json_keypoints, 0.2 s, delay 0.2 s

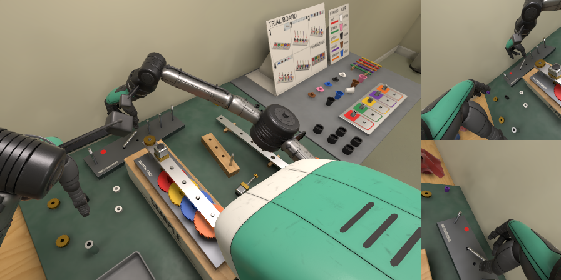R 726 44 113, 0 0 -100, 82 58 0, 33, tips 14 13 127, 18 80 129, 5 42 109, -10 40 66, -22 40 59. L 498 223 247, 0 0 -100, -100 0 0, 96, tips 15 12 123, 21 -106 124, 4 -106 125, -13 -107 122, -28 -104 102. Base. Camera 201 189 621, 48 -46 -75, -62 -78 8
{"right": {"points": [726.1, 44.2, 233.0, 704.0, 28.7, 113.1, 747.7, 59.5, 113.0], "thumb": [13.7, 12.5, 126.7], "index": [18.3, 79.9, 129.1], "middle": [5.2, 41.9, 109.0], "ring": [-10.1, 39.8, 65.7], "little": [-21.5, 39.5, 59.3]}, "left": {"points": [497.8, 222.6, 367.4, 439.7, 222.5, 247.5, 555.7, 222.6, 247.4], "thumb": [15.0, 12.0, 123.1], "index": [21.1, -105.7, 124.2], "middle": [4.0, -106.2, 125.3], "ring": [-12.6, -106.9, 121.5], "little": [-28.1, -104.4, 102.2]}, "base": [0.0, 0.0, 0.000]}

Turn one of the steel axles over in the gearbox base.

{"right": {"points": [726.0, 44.1, 233.0, 688.8, 17.9, 113.1, 762.8, 70.1, 112.9], "thumb": [14.7, -12.1, 123.3], "index": [15.1, 105.6, 124.0], "middle": [6.4, 42.6, 76.3], "ring": [-10.2, 39.8, 65.8], "little": [-21.4, 39.5, 59.3]}, "left": {"points": [497.6, 222.4, 367.5, 439.6, 222.4, 247.5, 555.6, 222.4, 247.4]}, "base": [-0.1, 0.0, 0.000]}
